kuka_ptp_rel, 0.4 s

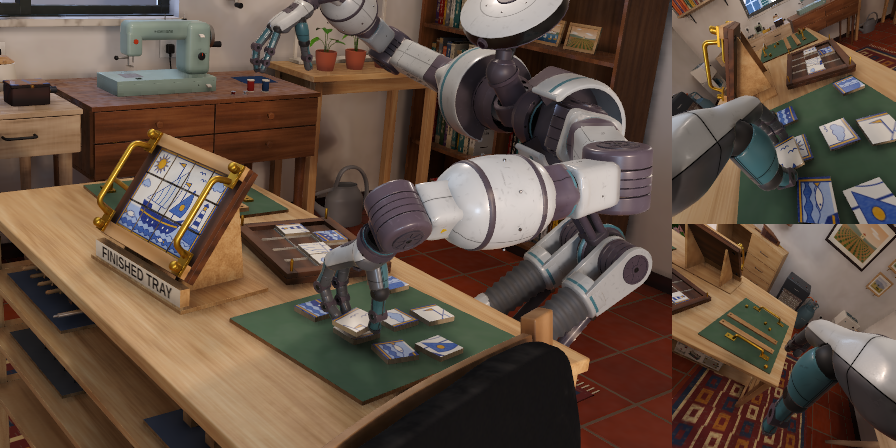R joints 13 91 57 123 95 -85 24, 560 -430 294, 0 0 -100, 98 21 0, 119, tips 21 -14 152, 30 130 154, 6 130 155. L joints 136 66 -105 62 134 -83 -71, 753 574 59, -16 -6 -99, -39 92 0, 54, tips 21 -20 153, 30 -94 155, 6 -95 154. Torso joints 282. Base. Camera 1341 1846 693, -37 -87 -32, -93 36 8

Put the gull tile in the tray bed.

R: PTP_REL {A1 0.05, A2 0.04, A3 0.05, A4 -0.09, A5 0.07, A6 -0.04, A7 -0.04}
L: PTP_REL {A1 3.72, A2 6.39, A3 -1.65, A4 17.70, A5 -5.84, A6 13.09, A7 17.29}
L: GRIP(39.9)
SET_torso({t1 -1.0})
